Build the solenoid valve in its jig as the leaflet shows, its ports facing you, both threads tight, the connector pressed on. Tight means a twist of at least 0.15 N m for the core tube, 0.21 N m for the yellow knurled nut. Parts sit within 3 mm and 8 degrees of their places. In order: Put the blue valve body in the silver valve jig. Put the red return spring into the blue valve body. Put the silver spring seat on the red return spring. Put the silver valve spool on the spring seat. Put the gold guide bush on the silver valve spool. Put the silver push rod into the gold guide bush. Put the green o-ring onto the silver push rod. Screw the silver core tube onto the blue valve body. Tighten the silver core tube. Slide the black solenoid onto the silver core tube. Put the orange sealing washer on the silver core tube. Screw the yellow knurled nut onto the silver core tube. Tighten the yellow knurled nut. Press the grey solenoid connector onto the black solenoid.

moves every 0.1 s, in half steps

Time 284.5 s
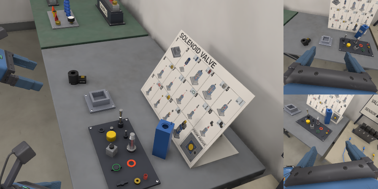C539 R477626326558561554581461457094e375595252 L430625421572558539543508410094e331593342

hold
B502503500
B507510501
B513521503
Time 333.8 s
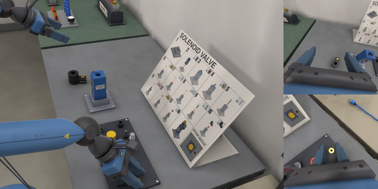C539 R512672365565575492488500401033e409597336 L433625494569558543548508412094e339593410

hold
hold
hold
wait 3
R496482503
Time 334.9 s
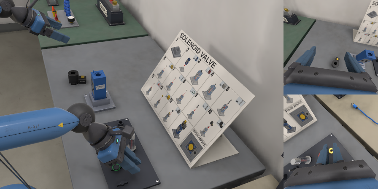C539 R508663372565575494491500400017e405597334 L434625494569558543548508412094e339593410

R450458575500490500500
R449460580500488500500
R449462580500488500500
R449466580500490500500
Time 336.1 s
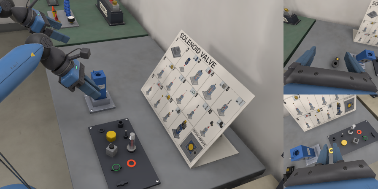C539 R474640425565575510515499401017e408596344 L433625494569558543548508412094e339593410

R457476568500490502500
R467482550500492502500
R480488531
R491494514
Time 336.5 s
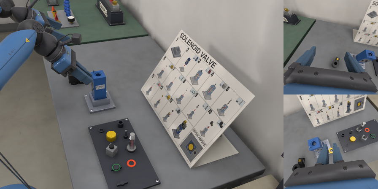C539 R466636436564576513521500402017e409595351 L433625494569558543548508412094e339593410

hold
hold
hold
hold
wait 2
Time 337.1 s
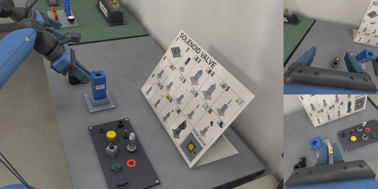C539 R466636437564576513521500402017e409595351 L433625494569558543548508412094e339593410

R507498515
R515498532
R517498543
R518500549
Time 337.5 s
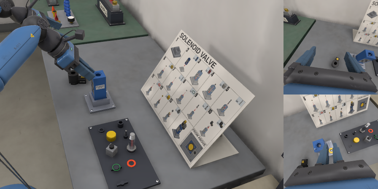C539 R468636443564576513520500402017e411593358 L433625494569558543548508412094e339593410

R521502553
R520506549
R516514540
R512520530502498500500
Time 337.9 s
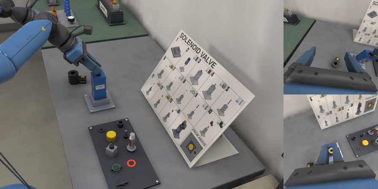C539 R473638453564576513520499402017e414589369 L433625494569558543548508412094e339593410

R505518515
R501514504
R498508500
hold
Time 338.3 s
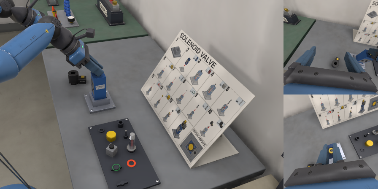C539 R474641455564575514521500402017e415588370 L433625494569558543548508412094e339593410

hold
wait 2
R502500500500500500510
R502500500500500500504
hold
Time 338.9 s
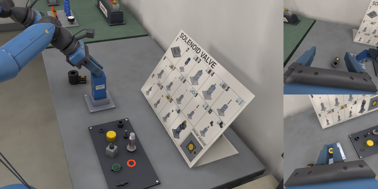C539 R474642455564576514521500402018e415588370 L433625494569558543548508412094e339593410

hold
hold
hold
hold
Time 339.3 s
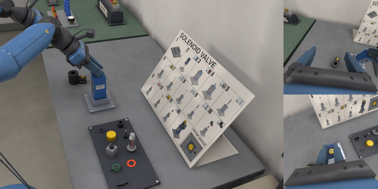C539 R474642455564575514521500402021e415588370 L433625494569558543548508412094e339593410

hold
hold
R498482500
R502468498
R509470484
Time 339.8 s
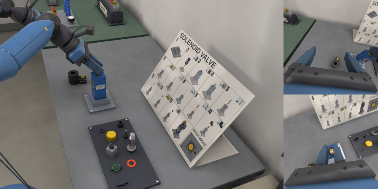C539 R474638455564575514521500402021e415589370 L433625494569558543548508412094e339593410

R522482467
R534502446
R543520432
R546532423
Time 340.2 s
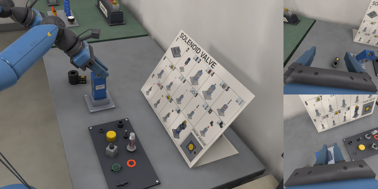C539 R480638445564576514521500402021e415592361 L433625494569558543547508412094e339593410

R547538421500500500500
R547544421498498500500
R548546423
R546546425500500500500
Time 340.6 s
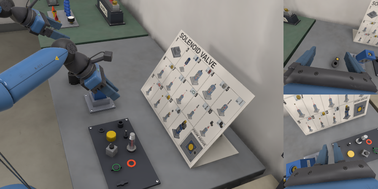C539 R491647427563576514522500403021e414595350 L433625494569558543547508412094e339593410

R544548428500500502500
R539548433
R535546440
R524536458
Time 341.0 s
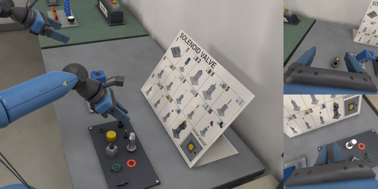C539 R500658412563577514522500403021e413596344 L433625494569558543547508412094e339593410

R514524477
R506512491
hold
R500498500
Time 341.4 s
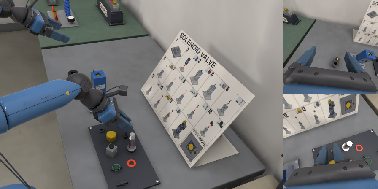C539 R502662409563577514522500403021e413596343 L433625494569558543548508412094e339593410

hold
hold
hold
hold
R500510500
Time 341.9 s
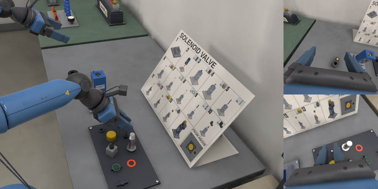C539 R502662409563577514522500403021e413596343 L433625494569558543548508412094e339593410

R500520500
R500522500
R500518500
R500516498
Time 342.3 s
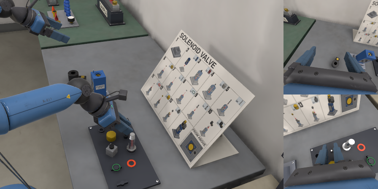C539 R502666409563576514522500403021e414596344 L433625494569558543548508412094e339593410

R500514498
R498510500
hold
hold
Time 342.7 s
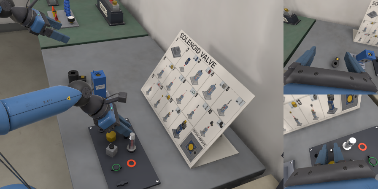C539 R502668409563577514522500402021e415596345 L433625494569558543548508412094e339593410

R500498498500498500479
hold
R500500500
hold
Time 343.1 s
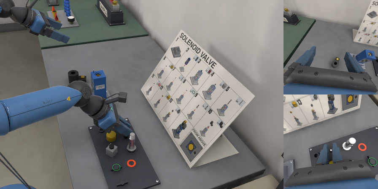C539 R502668409563576515523500403008e415596344 L433625494569558543548508412094e339593410

R500500500
hold
hold
hold
R500486500
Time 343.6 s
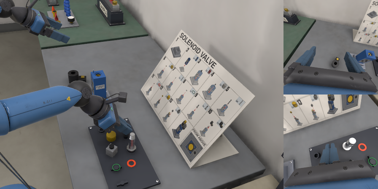C539 R502668409563577515523500403004e415596344 L433625494569558543548508412094e339593410

R498470502
R490452512500496500500
R480440524500490500500
R467436539500484500500
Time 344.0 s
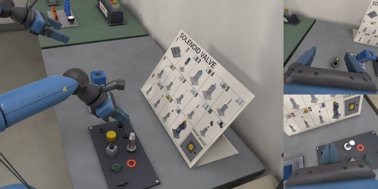C539 R499656413562577518528500404004e412596342 L434625494569558543548508412094e339593410

R455436552500482500500
R451438559500482500500
R449442561500482500500
R448444564500482500500
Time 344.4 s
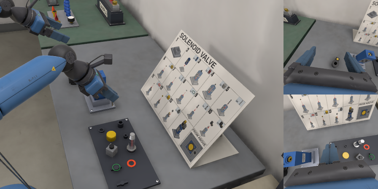C539 R487643426559576526541500409004e410596342 L433625494569558543548508412094e339593410

R448446564500482500500
R451452559500484500500
R455460552500486502500
R467470537500488502500
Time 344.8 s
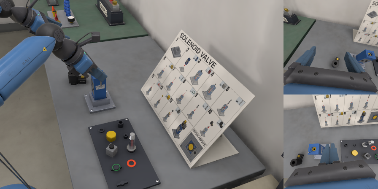C539 R477633438555577533551500414004e411596346 L433625494569558543548508412094e339593410

R480482524500492500500
R492492510
hold
R500500500
R500500500
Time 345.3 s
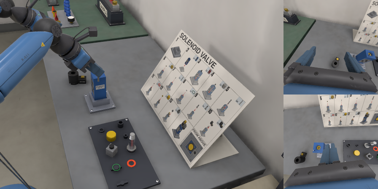C539 R475632440555577534553500415004e411596348 L433625494569558543548508412094e339593410

hold
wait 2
R498500519
R494500540
R492502553
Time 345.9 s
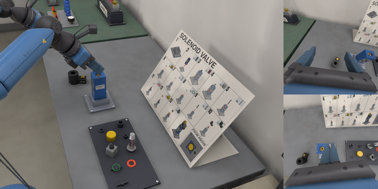C539 R475632446555577534553499415004e412595351 L433625494569558543548508412094e339593410

R491506557
R492514553
R492520540
R494522522
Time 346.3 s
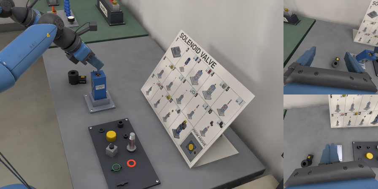C539 R473635456555577534553499415004e414592360 L433625495569558543548508412094e339593410

R499520506
R500518498
R500516498
hold
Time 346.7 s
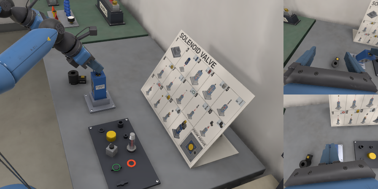C539 R473639456555577534553500415004e414592361 L433625494569558543548508412094e339593410

hold
R500500500
hold
R500500498500500500510
R500500498500500500507
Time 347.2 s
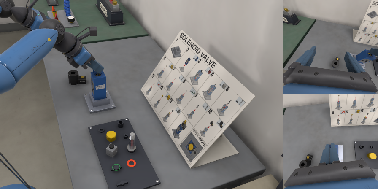C539 R473639456555577534553500415004e414592361 L433625494569558543548508412094e339593410

hold
hold
hold
hold
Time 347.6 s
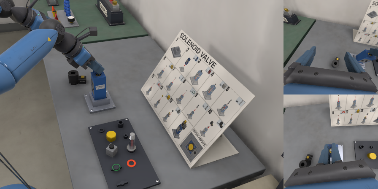C539 R473640456555577534553500415011e414592361 L433625494569558543548508412094e339593410

hold
hold
R500484500
R501472496500500500529
R507472476500504500500
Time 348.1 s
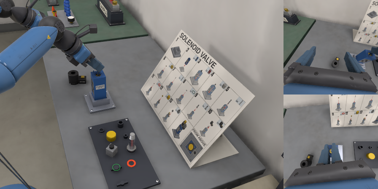C539 R473636456555577534553500415011e414592360 L433625494569558543548508412094e339593410

R514484450500510500500
R524500426500514500500
R529514410500516500500
R529524402500516500500
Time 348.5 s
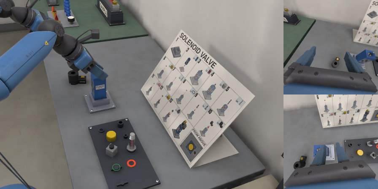C539 R478636441557577529545500411040e412595351 L433625494569558543547508412094e339593410

R529528402500516500500
R529532402500518500500
R529534404500518500500
R529536404500518500500
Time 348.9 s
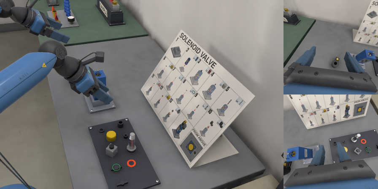C539 R484643419560577522533500406040e408597338 L433625494569558543547508412094e339593410

R528538405498518500500
R528540405498518500500
R528540405500518500500
R526542407500516500500
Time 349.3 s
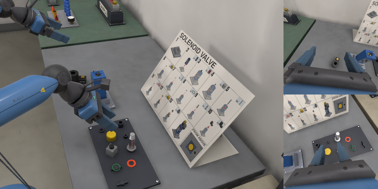C539 R490652398562578513520500402040e402597330 L433625494569558543547508412094e339593410

R526546409498516500500
R524546416498516500500
R520544429500514498500
R514536450500512498500
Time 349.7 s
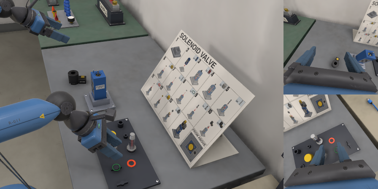C539 R495662380563578506509500400040e398596328 L433625494569558543548508412094e339593410

R509526472500508500500
R504514489
hold
hold
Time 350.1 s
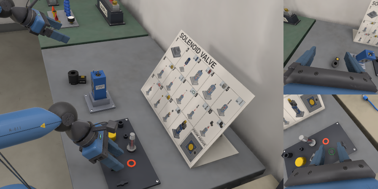C539 R497666376563578504506500400040e398596329 L433625494569558543548508412094e339593410

hold
hold
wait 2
R500510500
R498518502
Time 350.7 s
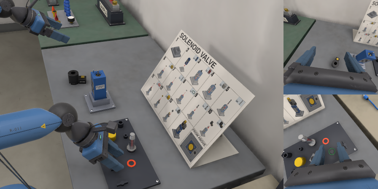C539 R497667376563578504506500400040e398596329 L433625494569558543548508412094e339593410

R498520502
R498520500
R500516500
R500514500
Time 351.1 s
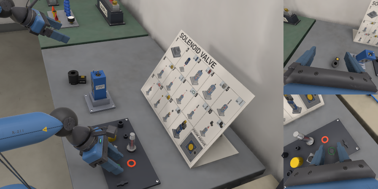C539 R496671376563578504506500400040e399597330 L433625494569558543548508412094e339593410

R500508500
hold
hold
R500498500500500500460
hold
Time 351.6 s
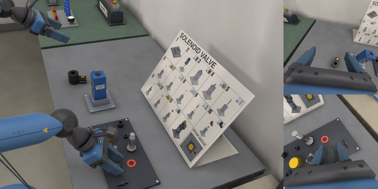C539 R496672376563578504506500400038e400597330 L433625494569558543548508412094e339593410

hold
hold
hold
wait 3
R498480502
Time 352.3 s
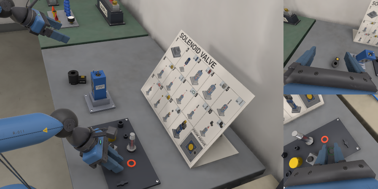C539 R496672376563578504506500400023e400597330 L433625494569558543548508412094e339593410

R494460509500498500500
R482446532500494500500
R472438555498490500500
R464440573498488500500
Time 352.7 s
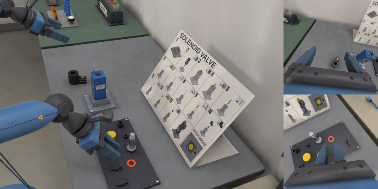C539 R493660383563578506510500400023e398596328 L433625494569558543548508412094e339593410

R460446582500488500500
R457452588502488500500
R455456591500488502500
R453458591500488502500
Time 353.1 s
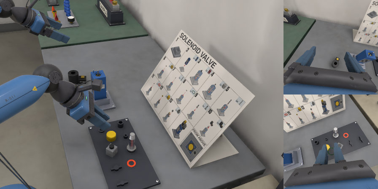C539 R483649402562578511519500402023e402597329 L433625494569558543548508412094e339593410

R453460591500488500500
R454462593500488500500
R454464593500488502500
R454466593500488502500
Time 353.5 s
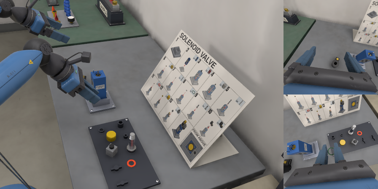C539 R473641422561578517527500404023e407597338 L433625494569558543548508412094e339593410

R453468591500488500500
R454470587500488500500
R459472580502488502500
R469478559502492502500
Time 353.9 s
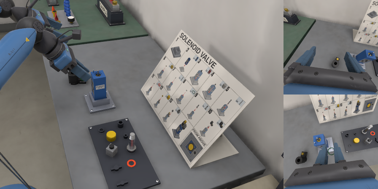C539 R463634441559578522536500407023e409595351 L433625494569558543548508412094e339593410

R481488535500496500500
R491494516500498500500
hold
hold
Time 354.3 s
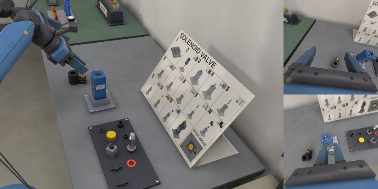C539 R461633446558578523537500407023e409594354 L433625494569558543548508412094e339593410

hold
hold
hold
hold
R515500513
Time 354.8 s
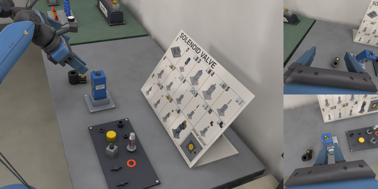C539 R461633446558578524538500407023e409594354 L433625494569558543548508412094e339593410

R532500526
R544502534
R546506536
R541514530
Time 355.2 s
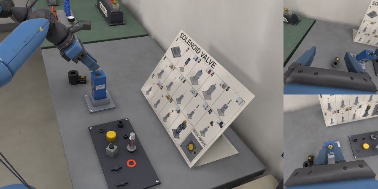C539 R471634454558578523537500407023e413592362 L434625494569558543548508412094e339593410

R531520524
R517518513
R505516503
R500516498
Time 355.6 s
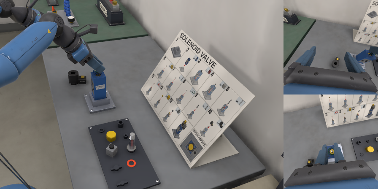C539 R474638456558578523537500407023e415590366 L433625494569558543548508412094e339593410

R498516498
R498516500
R500514500
hold
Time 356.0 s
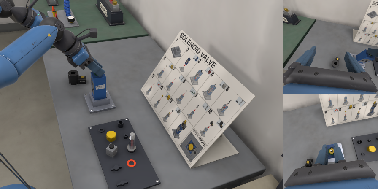C539 R474641456558578524537500407023e415590366 L433625494569558543548508412094e339593410

R500502500
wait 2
R500498500500500500510
R500500500500500500505
R500500500
hold
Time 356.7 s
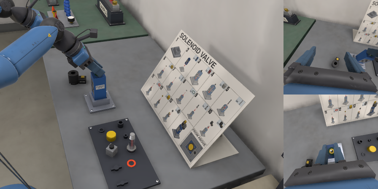C539 R474642456558578524537500407023e415590366 L433625494569558543548508412094e339593410

hold
hold
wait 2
R500490500
R500480500
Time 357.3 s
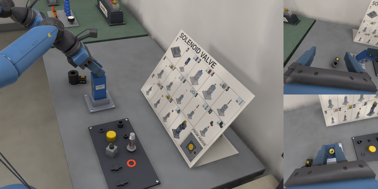C539 R474641456558578524538500407028e415590366 L433625494569558543548508412094e339593410

R500474500
R501472496500500502509
R509474482500504508500
R521480461501508514500
